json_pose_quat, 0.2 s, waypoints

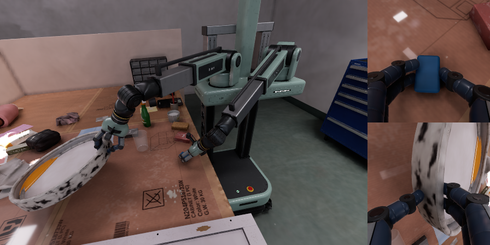R 390 -761 209, -7 -56 -83, -12 -82 56, 12, tips 0 -15 144, 12 15 147, -12 14 147. L 290 -440 25, -50 -47 -73, -68 73 -1, 28, tips 0 22 145, 12 -21 146, -12 -24 147. Camera 933 -530 601, -85 12 -51, 17 98 -5
{"right": {"position": [0.390, -0.761, 0.209], "rotation": [0.294, 0.953, -0.070, -0.016], "gripper": 0.012, "thumb": [0.000, -0.015, 0.144], "index": [0.012, 0.015, 0.147], "middle": [-0.012, 0.014, 0.147]}, "left": {"position": [0.290, -0.440, 0.025], "rotation": [0.341, 0.340, -0.866, 0.137], "gripper": 0.028, "thumb": [0.000, 0.022, 0.145], "index": [0.012, -0.021, 0.146], "middle": [-0.012, -0.024, 0.147]}}

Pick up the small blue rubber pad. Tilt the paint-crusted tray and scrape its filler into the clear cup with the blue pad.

{"right": {"position": [0.392, -0.758, 0.215], "rotation": [0.312, 0.947, -0.070, -0.017], "gripper": 0.000, "thumb": [0.000, 0.002, 0.138], "index": [0.012, -0.007, 0.135], "middle": [-0.012, -0.012, 0.132]}, "left": {"position": [0.291, -0.438, 0.029], "rotation": [0.340, 0.340, -0.866, 0.136], "gripper": 0.013, "thumb": [0.000, 0.000, 0.136], "index": [0.012, -0.006, 0.141], "middle": [-0.012, -0.002, 0.139]}}
